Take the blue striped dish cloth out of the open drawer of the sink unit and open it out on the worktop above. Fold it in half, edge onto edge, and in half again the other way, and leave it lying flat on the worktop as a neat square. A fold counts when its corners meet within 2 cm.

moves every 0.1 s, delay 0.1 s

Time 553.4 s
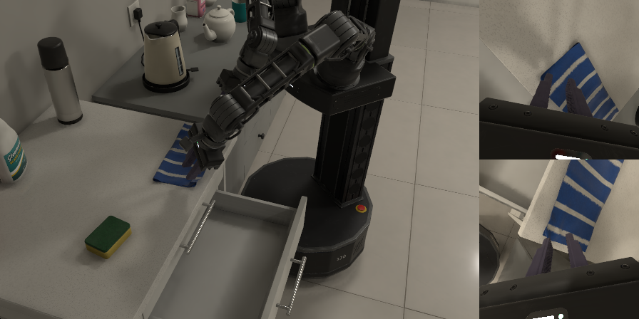C541 R480715541456588485419453463026e509614626 L463716485460588525466460585026e553635520

R494487515494510489500 L497494500491506497500
R494486516493511487500 L496494500490507497500
R494485517493511487500 L496495500489507497500
R493486518493511487500 L496497500489507497500
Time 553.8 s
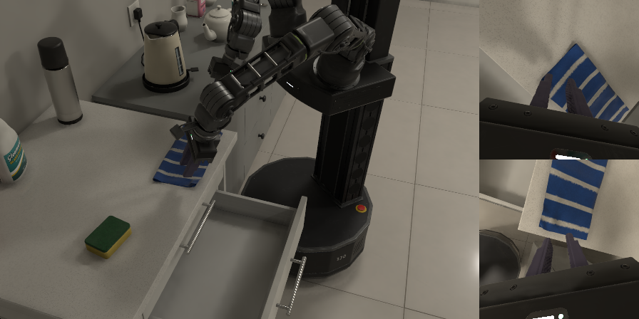C541 R477708548470594482407467482026e502609639 L461714484467593516474475593026e549632524

R492486518493512487500 L496497500490507497500
R490486519493512487500 L495497501490508497500
R488485521493512488500 L494498501490509497500
R486484526494513489500 L494499502491509497504
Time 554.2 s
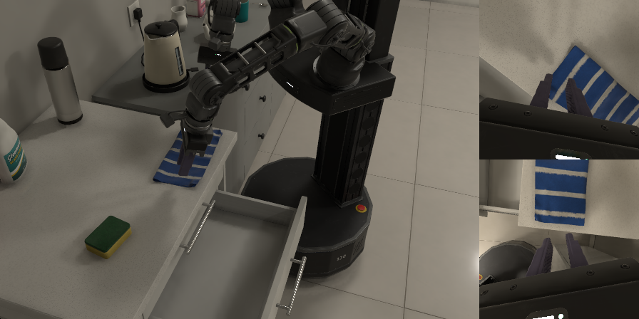C541 R473702555485596475401485502026e498606652 L459713484473596505485491598026e546630527

R482482531495514490500 L494500502493510498500
R477482536497515491500 L493501503494511499500
R473483540499515494500 L493504504497512500500
R470484542501514498500 L493505506500512500500
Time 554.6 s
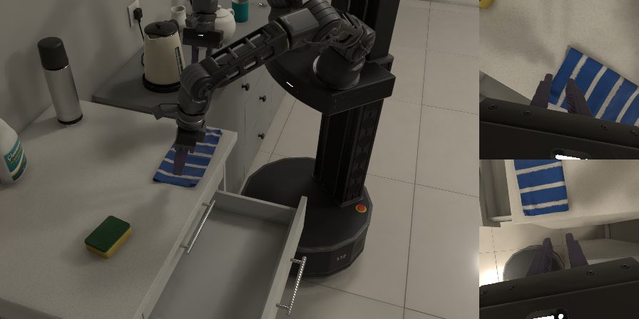C541 R465696567492596471402499522026e497603662 L456714484475597499498500600026e544631528

R470484542502513499500 L493506506501511500500
R472486541502512499500 L493506505501511501500
R477489533502510500500 L496505505501509501500
R484492523502507500500 L497502503501506500500
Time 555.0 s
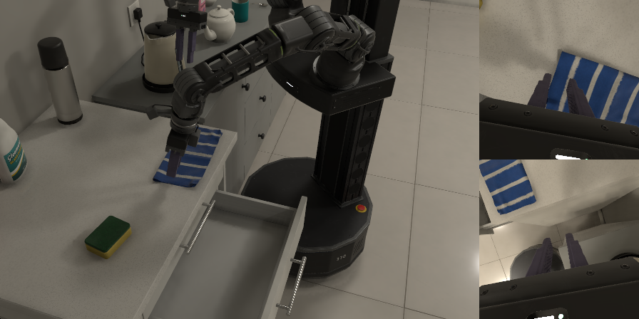C541 R451689587489596475410501543026e501600674 L452717486475597505518499598030e540637527

R492495512 L499501502
hold
hold
hold
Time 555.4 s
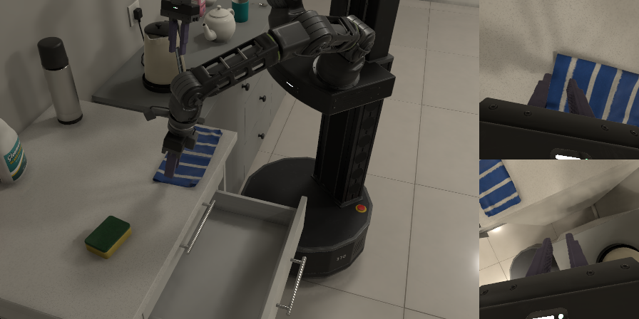C541 R447687591488597477412500547026e502600675 L451718487476597507522499598030e539638527

R501499501500501500500 L502503499501500498505
L502508498502501496504
L502511497503501494500
R501500501 L502511498503500494500
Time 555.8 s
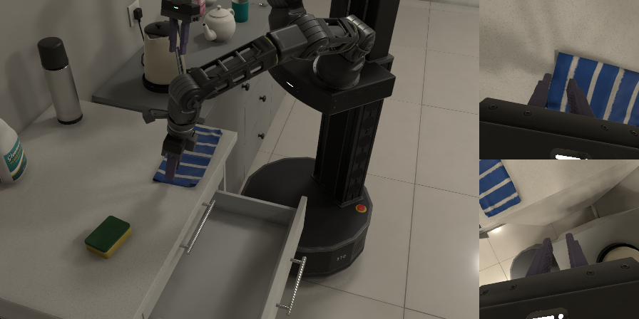C541 R447687591488597477412500547026e502600675 L452720486480598509522495597035e534645527

L502512501503500495500
L502511502502500497500
L502507502
L501503501500500500493
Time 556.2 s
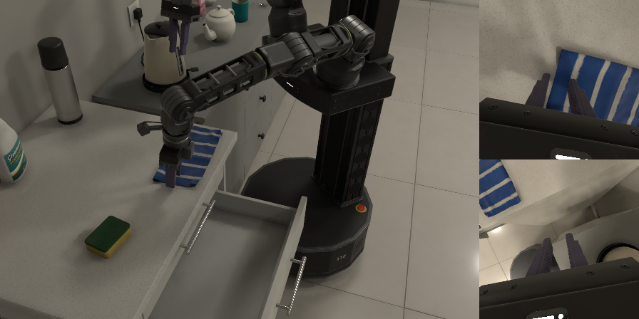C541 R447687591488597477412500547026e502600675 L452725486486598513522490597034e529654528

L501501502
L501501505500499500493
L502500506
L503500507500501500492
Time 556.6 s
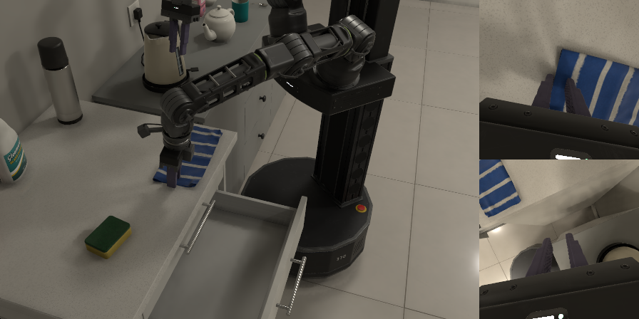C541 R447687591488597477412500547026e502600675 L452726486486598513521490597020e530652528

L502500506500500500500
L502500506501499500496
L502500506501500500500
L502500504500501500495
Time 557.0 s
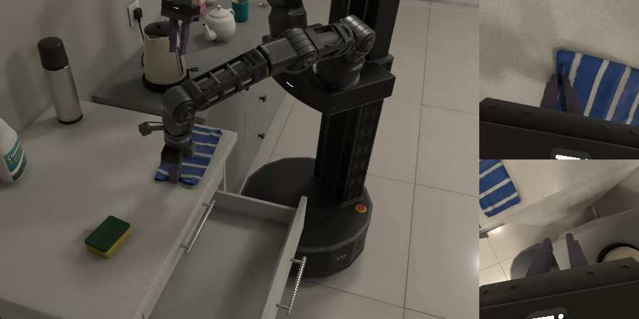C541 R447687591488597477412500547026e502600675 L453726488486598513521490597007e531649527

L502499504
L502500504500499500500
L502500503
hold
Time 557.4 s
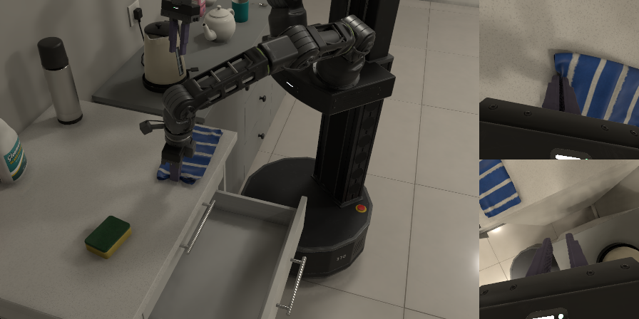C541 R447687591488597477412500547026e502600675 L453726490486598513521490597004e532648527

hold
L501499501
L501497501499500500500
L501488503496500500500e503484505
L502477505492501501500e509467509
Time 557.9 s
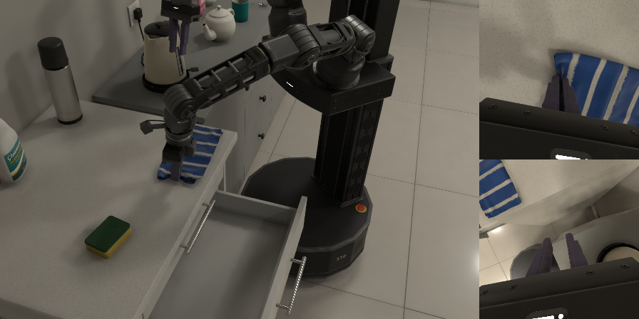C541 R447687591488597477412500547026e502600675 L453726490486598513521490597004e533644528

L504468510489501503500
L505464515488500503500
L507463521487500503500
L508467526487500503500
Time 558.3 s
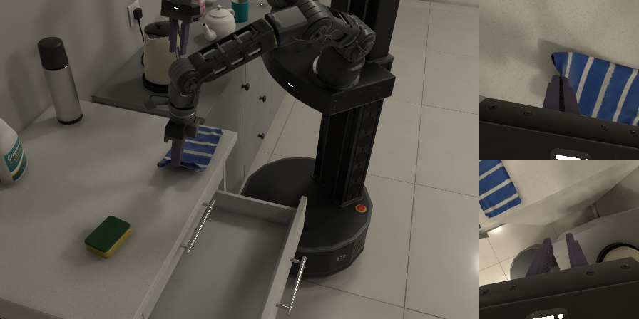C541 R447687591488597477412500547026e502600675 L455712495483598496521508597004e542623535

L509473530487500503500
L510479534487500503500
L511484536487500503500
L512490537487500503500
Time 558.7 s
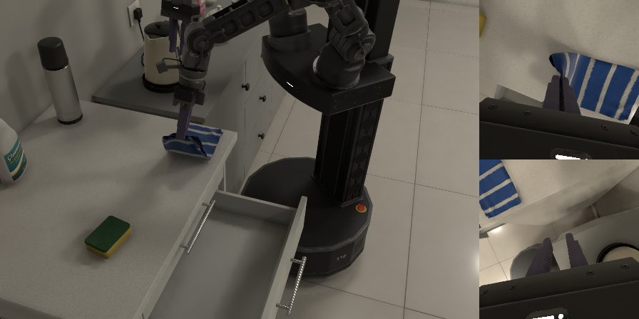C541 R447687591488597477412500547026e502600675 L458702506478595479521526594004e550611544

L512497538487500503500
L512504538487500503500
L511511537487500503500
L510516534487500504500
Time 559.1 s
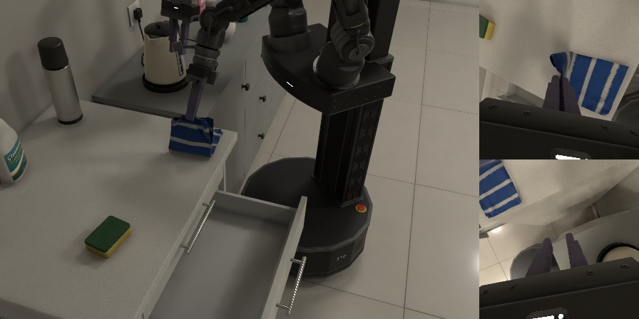C541 R447687591488597477412500547026e501600675 L463701525473587458519547586003e556602556

L509523529487499504500
L508526525487499503500
L506522518489500503500
L504517512493500503500
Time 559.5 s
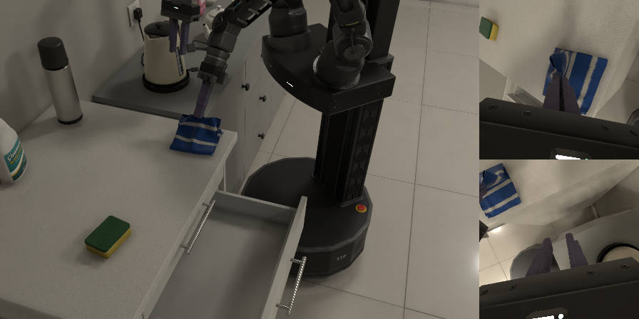C541 R447687591488597477412500547026e501600674 L466711537469576442516564575003e547603564

L503509506497500502500
hold
hold
hold
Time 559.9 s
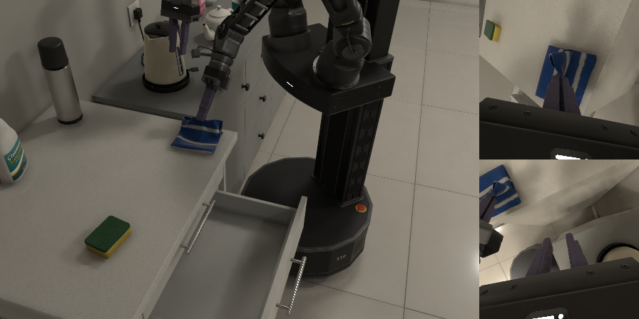C541 R447687591488597477412500547026e501600675 L467715539467572439515568572003e545604565

hold
L501500500
L501500499499500500500
L501500499
hold
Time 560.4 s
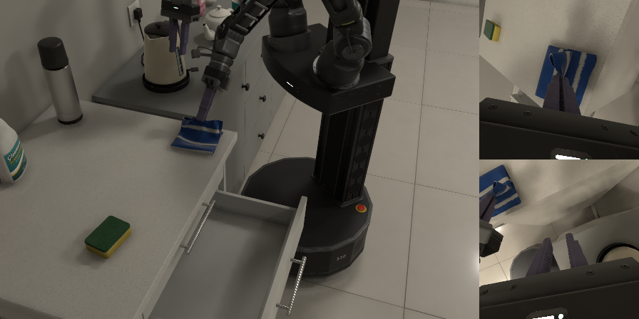C541 R447687591488597477412500547026e502600675 L467715539467572439515568572003e545604565

hold
hold
L501507503498500501500
L501515505495500501500
L501518505494500502500
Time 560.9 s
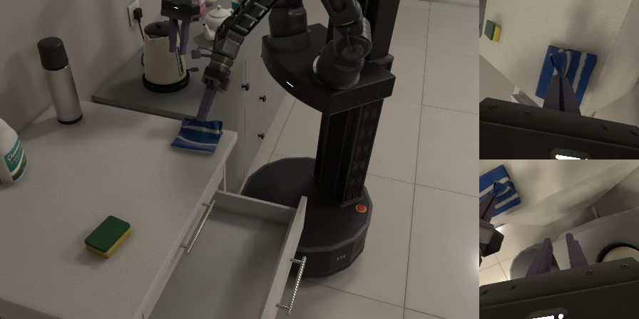C541 R447687591488597477412500547026e501600675 L467717540467570437514570570003e541606567

L501515505494500502500e480512506
L502508503e488508502
L501502501
hold
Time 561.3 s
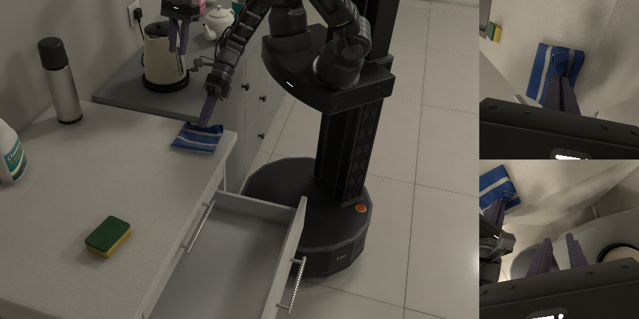C541 R447687591488597477412500547026e501600675 L467723541466566433513574566003e535609568

hold
L501499500500500500515
L501498500500500500511
hold
L501498500500500500516
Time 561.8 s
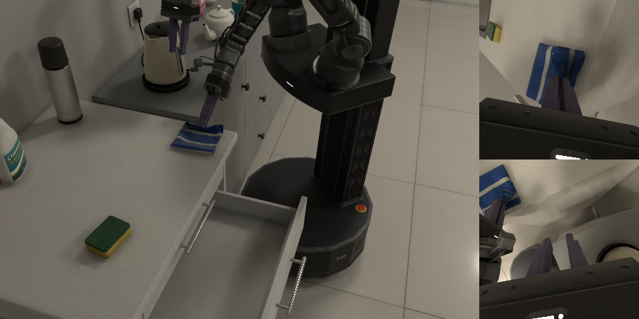C541 R447687591488597477412500547026e501600675 L467723541466566433513574566010e535609568

L501498500
L502497501
L503489504
L505482506501500500500
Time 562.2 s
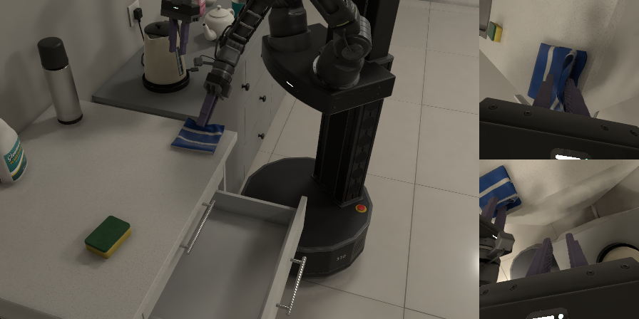C541 R447687591488597477412500547026e501600675 L467720542466566433513574566022e537607568

L507480505504500499500
L508480503507499498500
L510480500511499497500
L511480498514499497500
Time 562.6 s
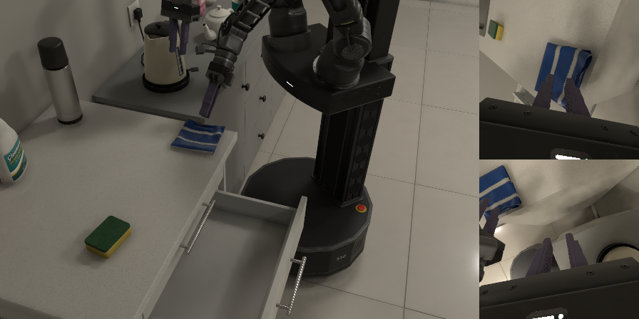C541 R447687591488597477412500547026e501600675 L471712543468573440515566573022e549602564

L512480495516498497500
L513480493517497496500
L516481488517497497500
L518483483517495497500
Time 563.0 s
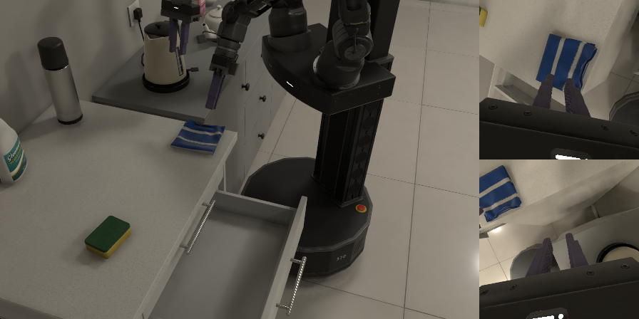C541 R447687591488597477412500547026e501600675 L476703540473587459514545588022e566598558

L520486476517493497500
L521487471516492498500
L524489467515491499500
L525490466514490499500
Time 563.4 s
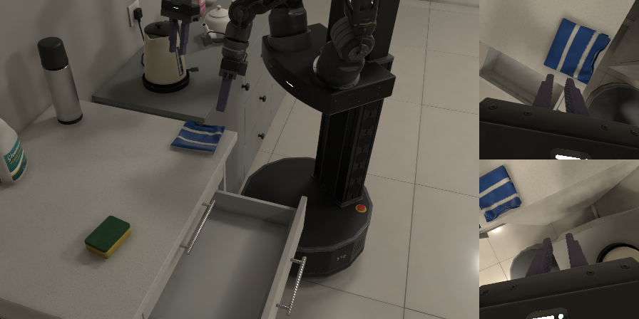C541 R447687591488597477412500547026e501600675 L486697527479595479504522597022e576598555

L524491466514490498500
L522491468513490498500
L518493474510492499500
L513495482507495499500
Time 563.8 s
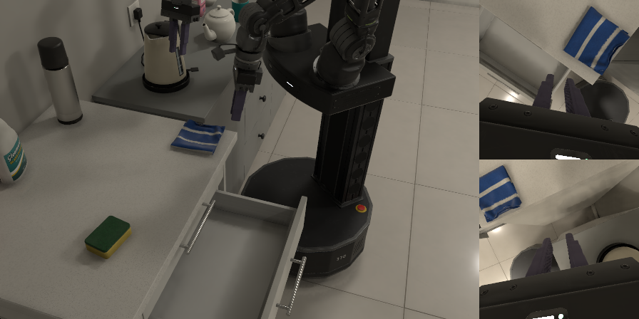C541 R447687591488597477412500547026e501600675 L495694514482598495490503599022e579599553

L507497492504498499500
L502499499501499500500
hold
L501499501
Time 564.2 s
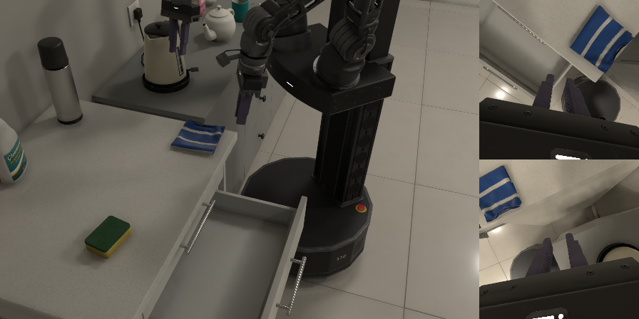C541 R447687591488597477412500547026e501600675 L497693511483598498488500599022e578599552

hold
hold
R506507493501498500508
R513515483503497499522
R520523474505496498500
